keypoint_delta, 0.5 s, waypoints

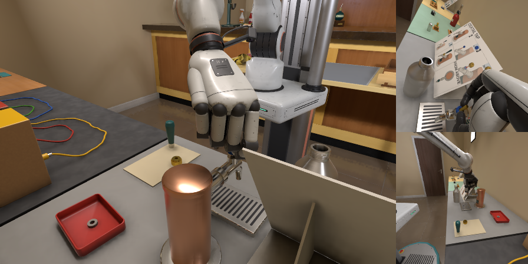R 60 255 416, 0 100 0, 30 0 -95, 3, tips 24 49 155, 26 83 157, 9 64 91, -14 60 82, -31 58 74. Base. Camera 415, -1 45 89, 100 2 0

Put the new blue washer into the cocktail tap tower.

R500485500499500505502500495t500496500i499505500m500499501r500500501l501500501 B500500500
